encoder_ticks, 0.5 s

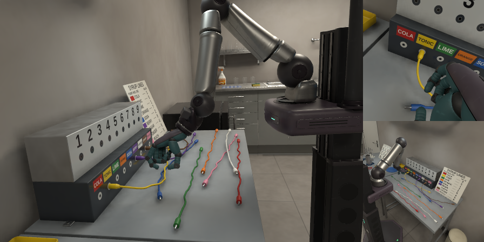R joints 3 49 30 118 39 -34 -16, 518 194 94, 8 31 -95, 98 -20 2, 15, tips 17 26 106, 17 68 108, 6 43 74, -10 40 66, -21 39 60. Torso joints 805. Base. Camera 397 965 416, 7 -97 -21, -100 -5 -7
2087,2601,2394,3390,2493,1661,1864,15,17,26,106,17,68,108,6,43,74,-10,40,66,-21,39,60,805,0,0,2048

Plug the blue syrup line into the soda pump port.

2182,2713,2408,3350,2212,1752,1809,15,17,26,106,17,68,107,6,43,74,-10,40,66,-21,39,60,805,0,0,2048
